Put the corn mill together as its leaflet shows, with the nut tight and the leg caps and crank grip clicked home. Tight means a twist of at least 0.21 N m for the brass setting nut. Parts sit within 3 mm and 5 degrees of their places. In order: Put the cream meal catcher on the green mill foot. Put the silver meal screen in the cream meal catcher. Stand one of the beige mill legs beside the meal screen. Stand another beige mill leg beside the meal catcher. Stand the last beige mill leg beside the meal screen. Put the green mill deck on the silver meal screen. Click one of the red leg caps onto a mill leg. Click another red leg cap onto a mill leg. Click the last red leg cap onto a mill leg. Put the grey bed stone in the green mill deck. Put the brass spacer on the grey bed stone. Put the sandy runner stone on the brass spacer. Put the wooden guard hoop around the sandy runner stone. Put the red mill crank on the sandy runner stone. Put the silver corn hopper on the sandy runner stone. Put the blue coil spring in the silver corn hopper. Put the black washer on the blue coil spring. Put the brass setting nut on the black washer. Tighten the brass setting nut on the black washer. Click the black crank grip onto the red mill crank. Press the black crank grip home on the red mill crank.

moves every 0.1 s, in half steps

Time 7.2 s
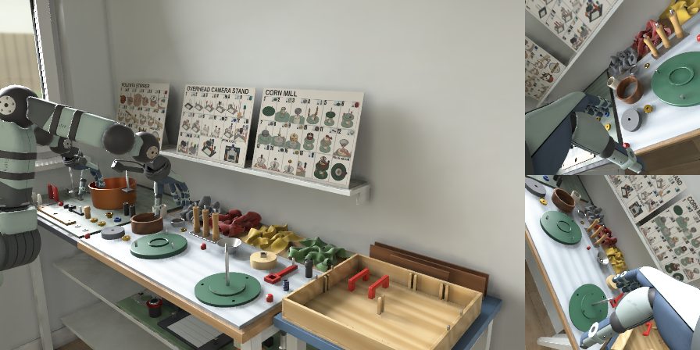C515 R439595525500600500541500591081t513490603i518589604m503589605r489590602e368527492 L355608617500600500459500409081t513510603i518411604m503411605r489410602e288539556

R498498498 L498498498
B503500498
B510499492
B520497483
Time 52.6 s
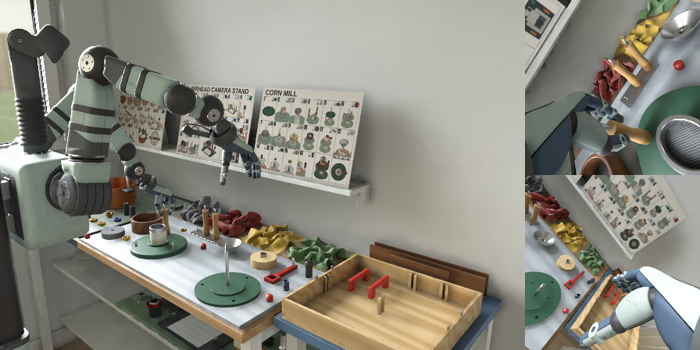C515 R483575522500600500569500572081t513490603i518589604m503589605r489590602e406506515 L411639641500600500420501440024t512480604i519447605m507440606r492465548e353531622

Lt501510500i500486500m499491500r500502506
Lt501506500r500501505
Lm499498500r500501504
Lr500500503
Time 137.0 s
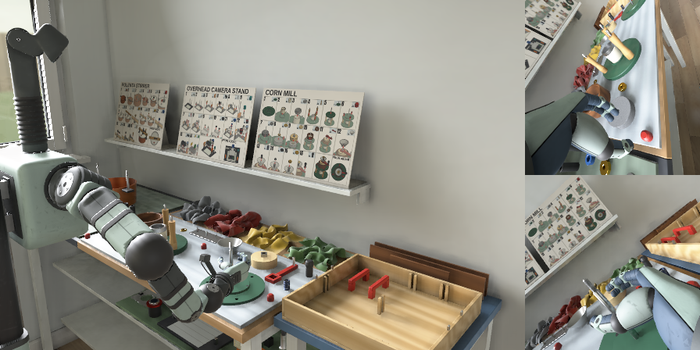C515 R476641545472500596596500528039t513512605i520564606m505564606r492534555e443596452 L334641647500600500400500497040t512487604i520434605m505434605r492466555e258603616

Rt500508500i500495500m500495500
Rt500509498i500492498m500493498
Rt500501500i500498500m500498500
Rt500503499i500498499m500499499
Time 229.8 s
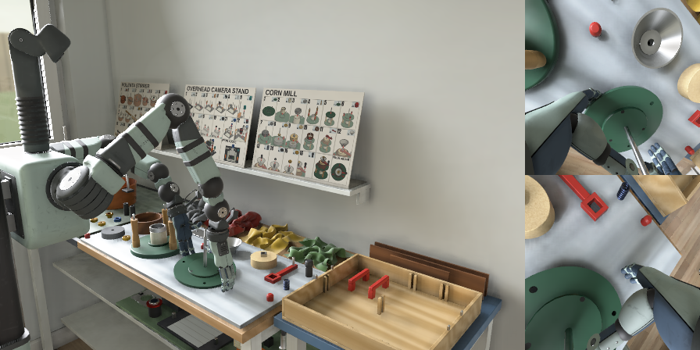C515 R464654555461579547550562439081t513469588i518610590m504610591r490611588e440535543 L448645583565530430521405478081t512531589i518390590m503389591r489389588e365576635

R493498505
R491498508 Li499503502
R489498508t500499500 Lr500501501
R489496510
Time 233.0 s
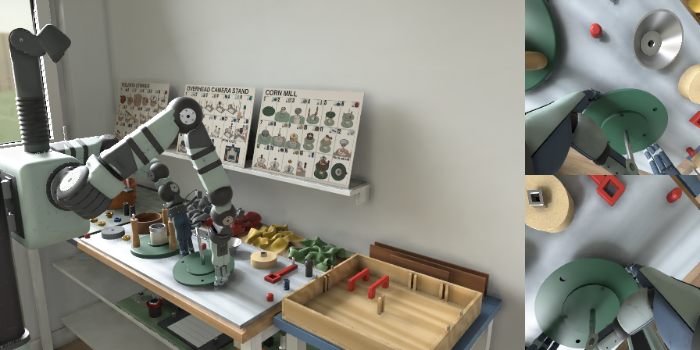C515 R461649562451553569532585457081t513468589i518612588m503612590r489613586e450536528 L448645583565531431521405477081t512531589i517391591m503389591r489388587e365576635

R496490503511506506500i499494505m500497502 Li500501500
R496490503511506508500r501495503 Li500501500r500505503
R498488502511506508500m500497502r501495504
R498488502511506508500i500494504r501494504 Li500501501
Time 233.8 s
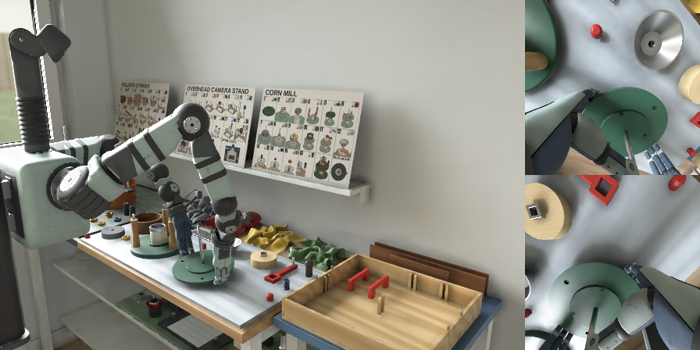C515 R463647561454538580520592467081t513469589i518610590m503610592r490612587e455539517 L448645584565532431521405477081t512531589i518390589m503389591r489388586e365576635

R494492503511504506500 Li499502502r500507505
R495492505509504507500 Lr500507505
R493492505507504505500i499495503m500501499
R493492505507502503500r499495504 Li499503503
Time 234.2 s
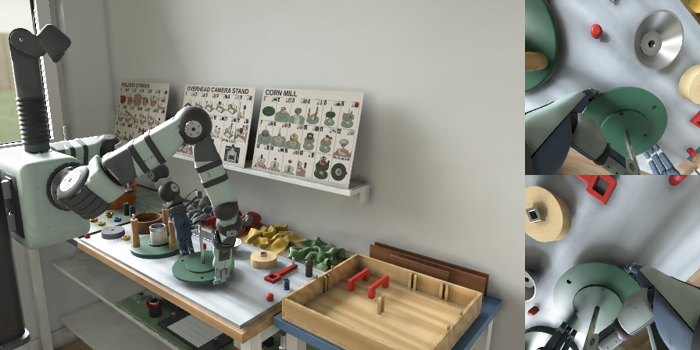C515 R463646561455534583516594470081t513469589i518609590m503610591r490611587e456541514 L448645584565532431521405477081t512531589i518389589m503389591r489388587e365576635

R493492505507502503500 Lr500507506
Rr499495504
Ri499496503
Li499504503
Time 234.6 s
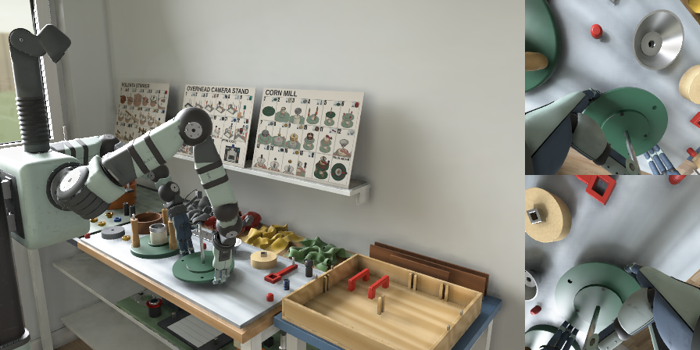C515 R464646561456532584515595472081t513469589i518610590m503610591r489611587e457541513 L448645584565532431521405477081t512531589i518389590m503389591r489389588e365576635

hold
Ri498496503r500495504
Lr500507504
hold
hold
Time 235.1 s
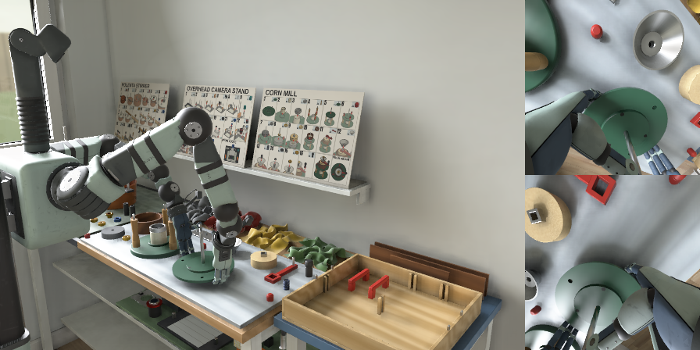C515 R464646561456532584515595472081t513469589i517610589m503610591r489611588e457541513 L448645584565532431521405477081t512531589i518390590m503389591r489390588e365576635

R493488507i499496504 L499490492i500504502
R491484510 L499486494r500505504
R491478510e493490509 L499480494
R489474508500500502500e491488508 L501476494i499503501r501505503
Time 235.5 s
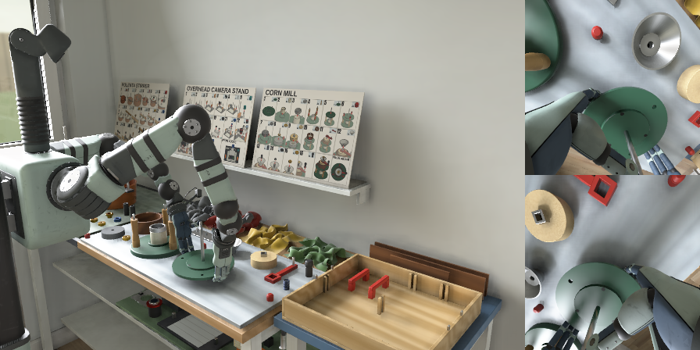C515 R464644561456532584515595471081t513469589i517611590m503610591r489611588e456540513 L448643584565532431521405477081t512531589i518390590m503389591r489390588e365575635

R489468508e488484502 L501470494496498499500r501505503
R489464508i499494503 L499466494
R489458508503498504500 L497458494
R487454510i500494503 L497454494496500499500i499502502r500505504
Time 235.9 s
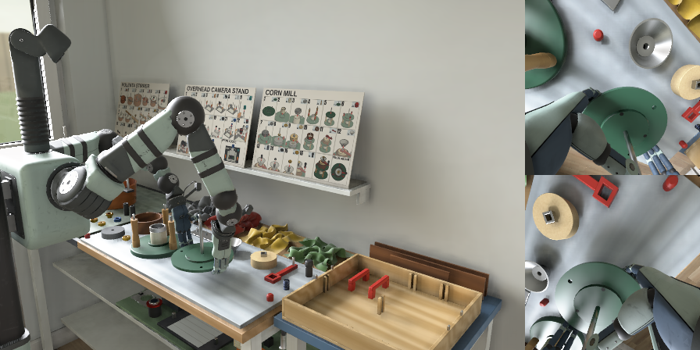C515 R463637561455533583515594471081t513469589i517609590m503610591r489611588e453535513 L448637584565531431522405478081t512531589i518391589m503389591r490389587e364572636

R487448510500498502500 L497448496
R488444512500498502500 L495448497496498501500
R490442512i499496503 L496444499i499503503
R491442510501498504500r500496503 L495444497496498499500r499505504
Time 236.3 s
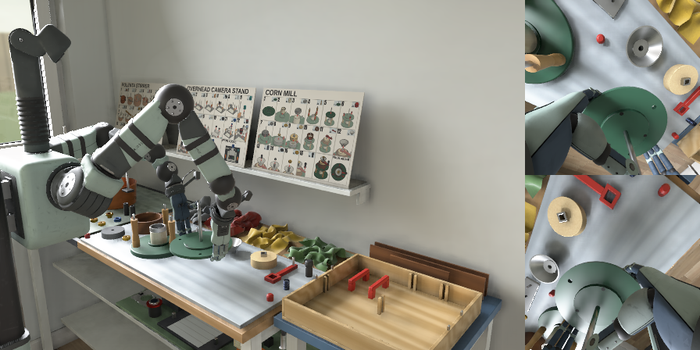C515 R463627563454534582515594470081t513469589i518609590m503610591r490611588e447528511 L447627585566531431523405479081t512531589i518389589m503389591r490389587e362566636

R491442510 L497442496r499505505
R489444510i499496503 L497444496496500501500
R489444510 L498444498496498501500
R488442512500498502500 L496444501i499504503r500506504
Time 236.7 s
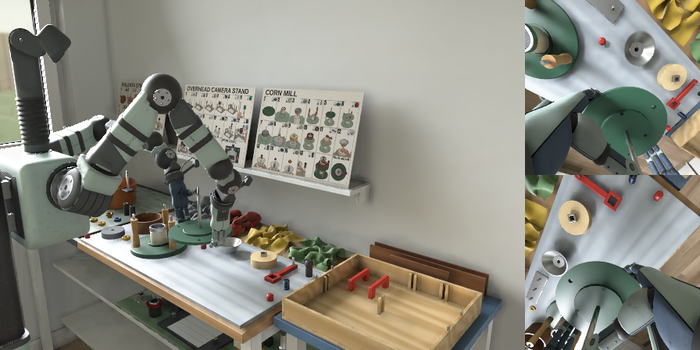C515 R463617563454534582514594469081t513469589i518610589m503610591r490611588e441522509 L447617586566531431524405480081t512531589i518389589m503389591r489388588e360560636

R485444519 L491446506496498499500r500507504
R478448528501496504500r500496503 L484452513496496499500
R474460537501490504500 L471462521496490499500i499504503e469494519
R471472547502482502500 L463472524496482499500e459500525
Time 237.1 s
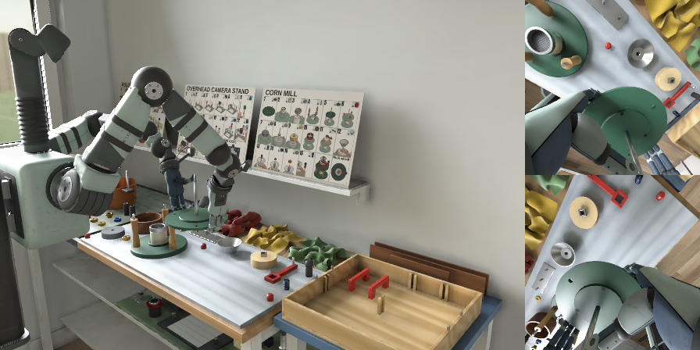C515 R460608568449534579514594468081t513469589i518610589m503610591r490611588e436518508 L442608590569530434525405483081t512531589i518390590m503389591r489390588e354556638

R466484552502480502500 L458484527498480498500e456504526
R462490553502480502500 L456492528498482498500
R460494551502482502500r500495502 L456494528498482498500
R460496551502482502500 L458494527498482498500
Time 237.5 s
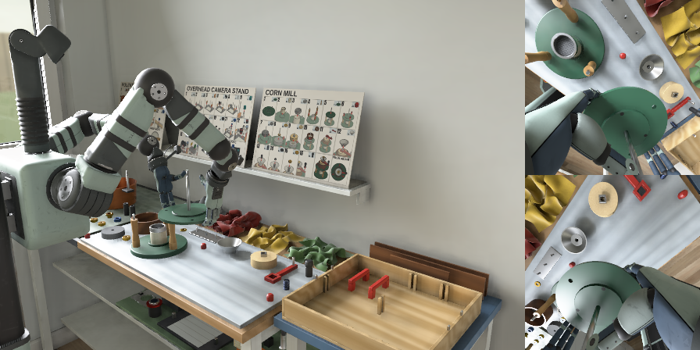C515 R454607578439534571519594471081t513469589i518610589m503610591r490611588e436519514 L434608597577530444527405486081t512531589i518390590m503389591r489390588e344556644

R460496551502482502500 L458494529500482498500i499504503r500504503
R460496553502482502500 L458494529500482498500
R460496553502482502500r500497503 L460496529498482498500
R460496551502482502500 L460496529498482498500
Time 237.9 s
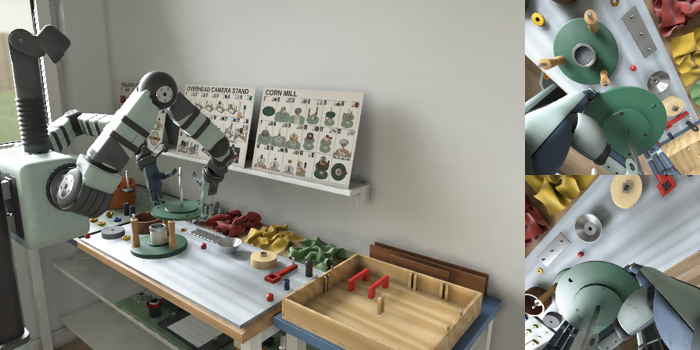C515 R447608588430534563522594473081t513469589i518610589m503610591r490611587e436521521 L425608604583530453529405490081t512531589i518389590m503389591r489390588e334556647

R460496551502482502500i499495504r500497503e503514544 L462496529498482498500
R458498552502482502500r500497503 L462496529500480498500
R458498553502482502500 L462496529500480498500i499505503r500504503
R458498553502482502500i498494505 L460494527498482498500
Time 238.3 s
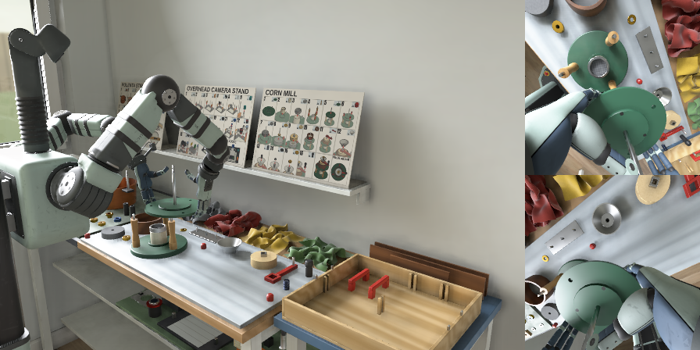C515 R441608598423535554526594476081t513469589i518611589m503610591r490612587e436523529 L417607611588530465530405493081t512531589i518390590m503389591r489389588e324556649

R458496552502482502500 L462494527498482498500r500504503e457514507
R455494550503482504500 L462496527500482498500
R455494550501482504500i499493505 L464498526499482496500
R455494550500482502500r500495503 L464498526499480496500
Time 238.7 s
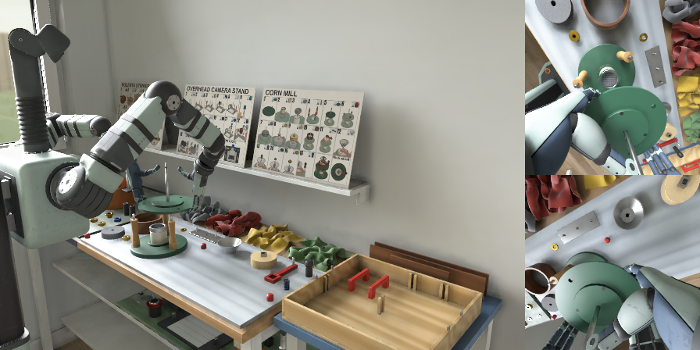C515 R434608608417535544528594479081t513469589i518612589m503610591r490612587e436527537 L409608618592530476530405497081t512531589i518390589m503389591r489389587e314558650

R455496550502482502500i499492505 L466496526498480498500
R455496548503482504500 L465496524500482498500
R455496548503482504500r500496503 L465496524500482498500
R455498548503482504500 L467494524499480496500
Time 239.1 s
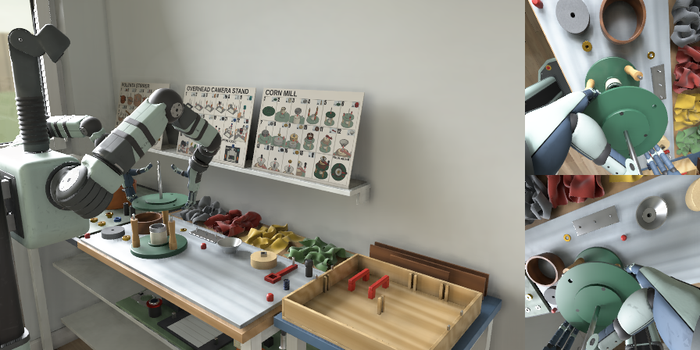C515 R427608618412534533531594483081t513469589i518610590m503610591r490611588e436532544 L400608624594531487531405501081t512531589i518390589m503389591r489389587e305559649

R457498546500484502500 L469494523499482496500
R460498541500486502500 L471496521499484496500
R465500532503488504500 L478500516500488498500r501504504
R473508521503490504500 L487506510500490498500
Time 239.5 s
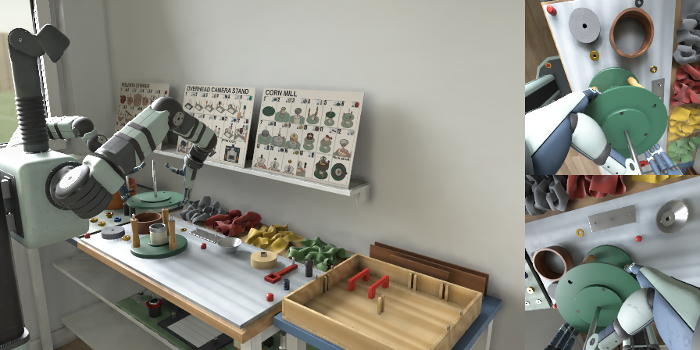C515 R421609625409534525532594486081t513469589i518610590m503610591r490611588e435538551 L394608629595531496531405504081t512531589i518390589m503389591r490388587e297561648

R481512509 L497512505
R488514502 L502514500i499505504r500505504
R491512497 L505510495
R491508497 L505508495r500506504
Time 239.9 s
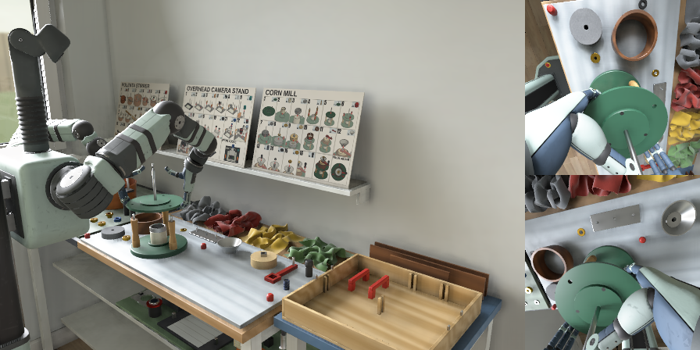C515 R420612626409534523532594487081t513469589i518610590m503610591r490611588e435541554 L393612630595531498531405504081t512531589i518390589m503389591r490388588e296563648

R491502497
R489498498
Ri498494504
Rr500497503
hold
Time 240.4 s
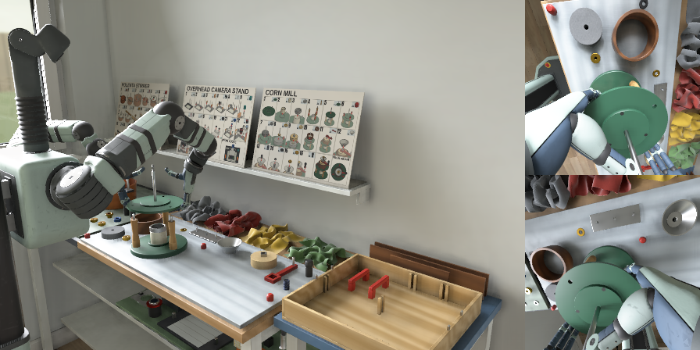C515 R420613626409534523532594487081t513469589i517610590m503610591r490611588e435541554 L393612630595531498531405504081t512531589i518390590m503389591r490389588e296563648

hold
Ri499494503
hold
Ri499495503r500495504 Lr499505503
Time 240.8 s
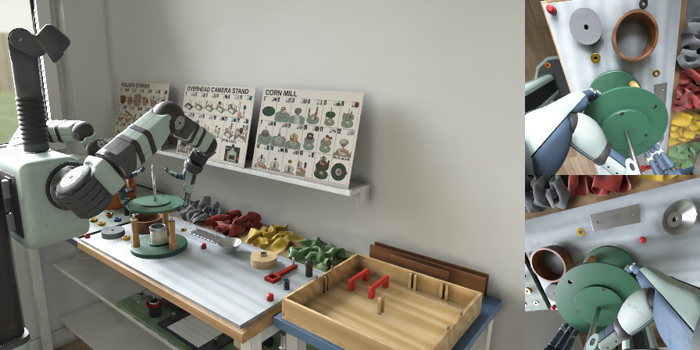C515 R420613626409534523532594487081t513469589i517609590m503610591r489612587e435541554 L393612630595531498531405504081t512531589i518390590m503389591r490389588e296563648

hold
R491496497
R491498497 L507498495i499504503
R491500495 L507502495
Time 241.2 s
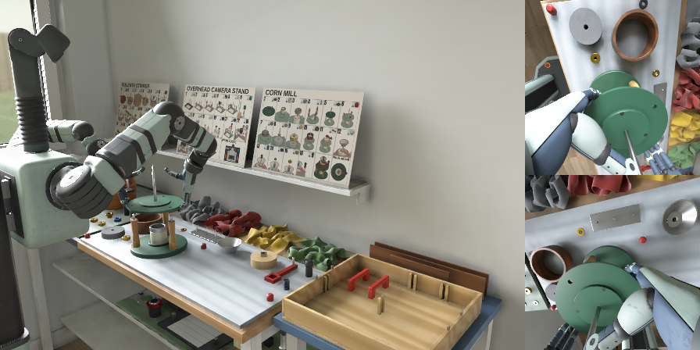C515 R420613626409534523532594487081t513469589i517609589m503610591r489612587e435541554 L393613630595531498531405504081t512531589i518390590m503389591r489390588e296563648

R493502495500500502500i499496504 L507504495r500504502
R493506495 L507506495497500496500
R493508495r500494503 L507508495r500503502
R493508493500502502500 L507508495
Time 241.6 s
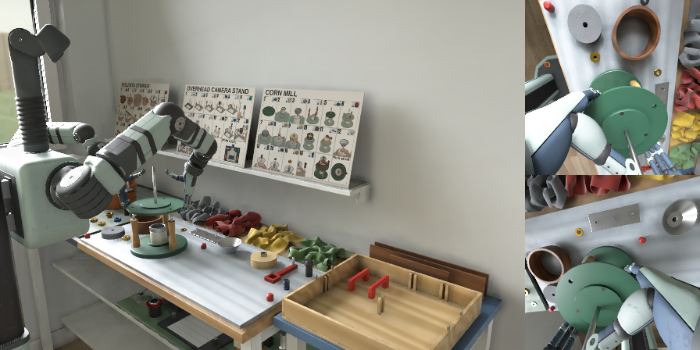C515 R421615626409535523532594486081t513469589i517611590m503610591r489611588e435542554 L394615630595530497530405505081t512531589i518390590m503389591r489390588e296564648

R493508493 L507506495
R493508495 L507506495r500503503
R491506497r500496503 L506504497
R489504498 L506502497r500503503
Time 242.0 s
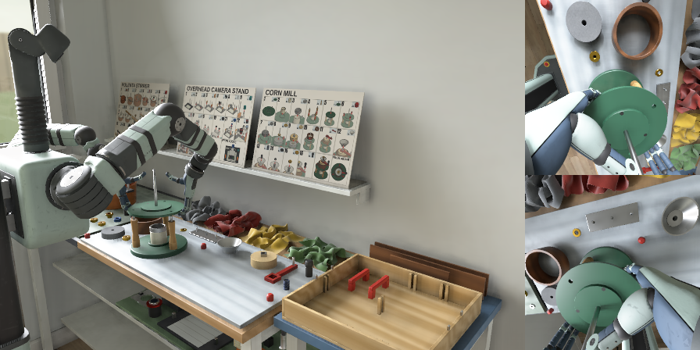C515 R421617625409535524532594486081t513469589i517611590m503610591r489610588e435542554 L394617630595530497530405505081t512531589i518389589m503389591r489389587e296565649

Ri500494504 L504500497
Rr500496503
hold
Rr500497503
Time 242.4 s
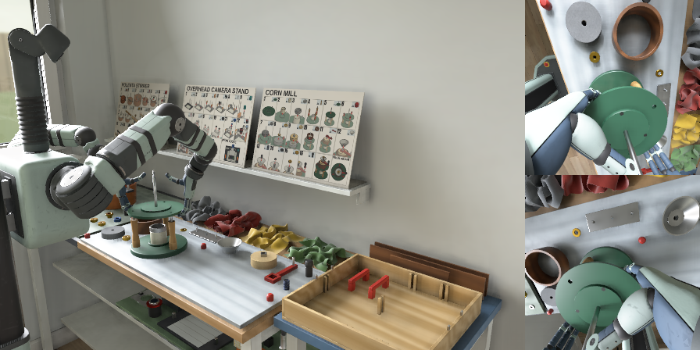C515 R421617626409535524532594486081t513469589i518610590m503610591r490610588e435543555 L394617630595530497530405505081t512531589i518390589m503389591r489389587e296565649

hold
Ri499495503
hold
hold
R491496497500498502500 L505496495i498505503
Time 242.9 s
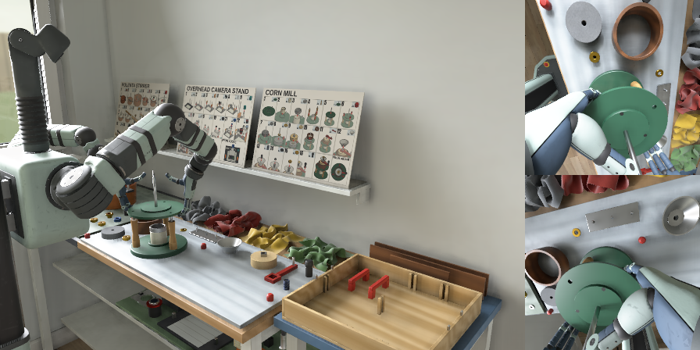C515 R421617625409535524532594486081t513469589i518610590m503610591r490611588e435543555 L394617630595530497530405505081t512531589i518390590m503389591r489389587e296565649

L507498495501498496500
R493500495 L507500495
R491502495502500502500 L505502495i499505503
R491502495i498496503 L506502497
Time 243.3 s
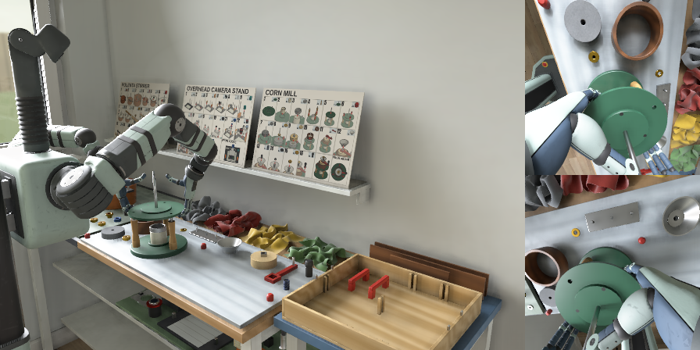C515 R421618625409535524533594486081t513469589i518610590m503610591r490611588e435543555 L394619630595530498530405504081t512531589i517391590m503389591r489388587e296566649

R491502497 L506502497r501505504
hold
R491500497 L505498495
Rr500495503 Li499504503
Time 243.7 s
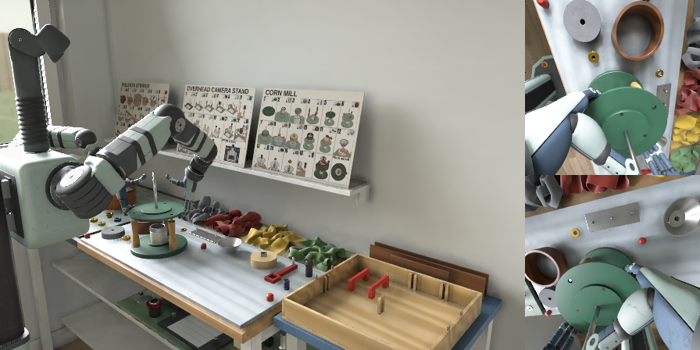C515 R421619625409535524533594486081t513469589i517610589m503610591r489611588e435543555 L394619630596530498530405505081t512531589i517391590m503389591r490389588e296566649

Li499503503
hold
L506496497
Li499504503
Lr500505503
Ri499495504
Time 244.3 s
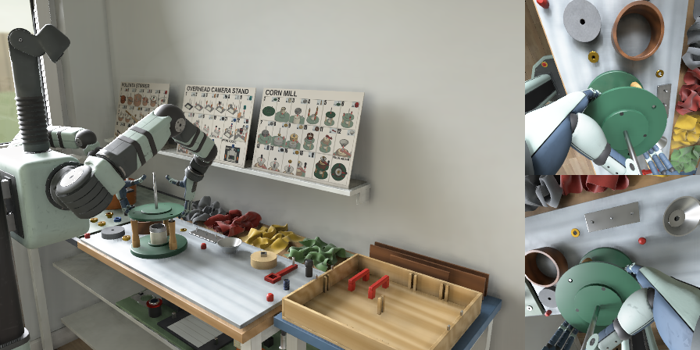C515 R421619625409535524533594486081t513469589i517610589m503610591r489611588e435543555 L394619630596530497530405505081t512531589i518389589m503389591r490389588e296566649

Rr500496502
hold
R491498497r500497502 L505498495i499505503
R491500497 L505500495
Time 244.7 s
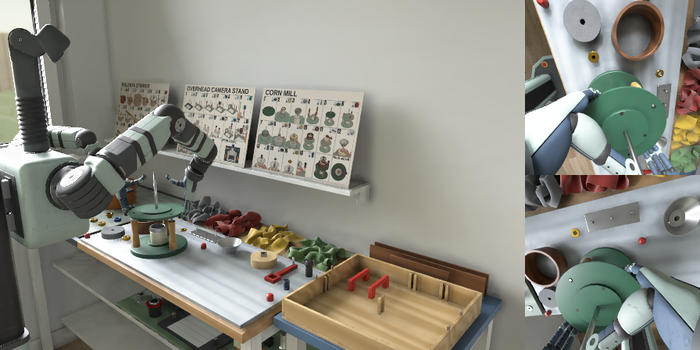C515 R421619625409535524533594486081t513469589i517611589m503610591r489610587e435543555 L394619630596529498530405505081t512531589i518390589m503389591r490389588e296566649

R491504497 L506502497
R491504497i500494504r500497503 L506504497
R491506497i500493504 L506506497r499504503
R491506497 L505506495
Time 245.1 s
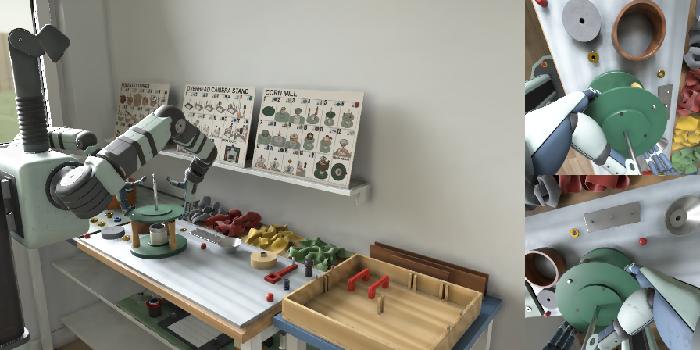C515 R421621625409535524533594486081t513469589i518610590m503610591r489611587e435544556 L394621630595530497530405505081t512531589i518390590m503389591r490389588e297567649

R491506497i499494504 L505506495
R491506497 L505504495
R491504497 L506504497r500503503
R491502497 L506502497i500503503
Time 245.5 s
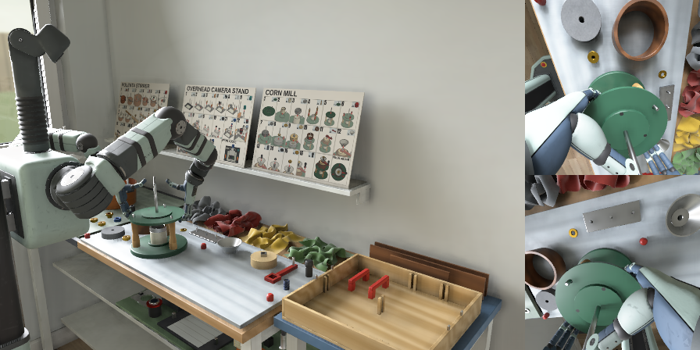C515 R421623625409535524533594486081t513469589i518610590m503610591r490611587e435545556 L394623630596530497530405505081t512531589i518390590m503389591r489389587e297568649

Le500512502
hold
Lr500504503
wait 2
Ri498495503
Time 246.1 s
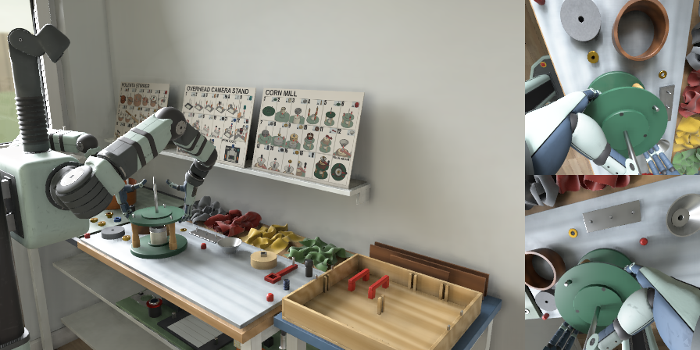C515 R421623625410535524533594486081t513469589i518610590m503610591r490611587e435545556 L394623630596529498529405505081t512531589i518390590m503389591r489389588e297569649

Re509506494
Ri498496503e518506487
Re524506484 Li499504502
Re524508486
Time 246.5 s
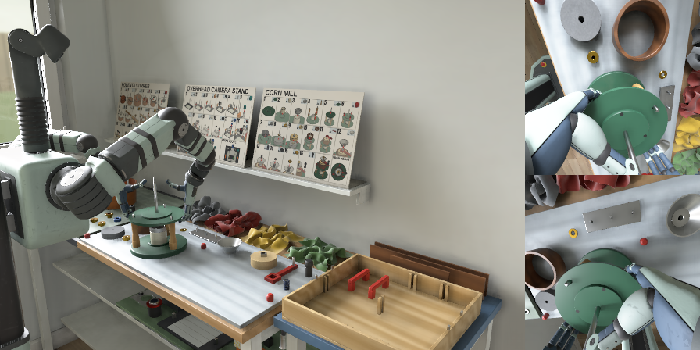C515 R421623625409535524533594486081t513469589i517610589m503610591r489611587e438545554 L394623630596529498530405505081t512531589i518390590m503389591r489389588e297569649

Ri499496504r500496503e522512486
Re520516489 Li499503502
Re521518491
Ri500495504e519520495 Li499502502
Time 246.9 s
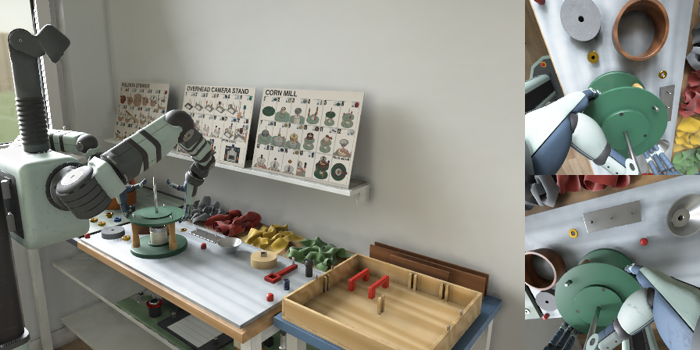C515 R421623625410535524533594486081t513469589i517611590m503610591r489611588e442547551 L394623630596529498530405505081t512531589i518391590m503389591r489389588e297569649

Ri500494504e518524497
Re516526499 Li499502502
Ri499494503
R495498497e507518503 L502498498
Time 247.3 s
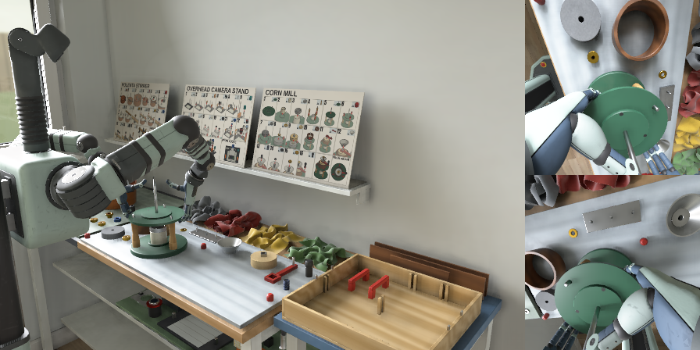C515 R421623625409535524533594486081t513469589i518610590m503610591r489611588e445550550 L394623630596529497529405504081t512531589i518390589m503389591r489389588e297569649

R499500496 L496502499
R505502495 L489504498
R513504494 L482506499500500498500r501503502
R523506492i500499501 L472506503
